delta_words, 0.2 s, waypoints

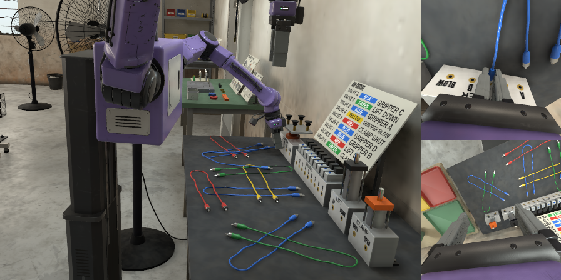R 157 82 906, 0 100 0, 8 0 100, 94. L 310 499 1566, 27 96 2, -8 0 100, 12. Base. Camera 541, 2 30 95, 100 -5 0

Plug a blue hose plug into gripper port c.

R right 2 down 1 away 1 tipaway 0 L right 6 up 1 away 1 tipaway 0 close 12 B500500500
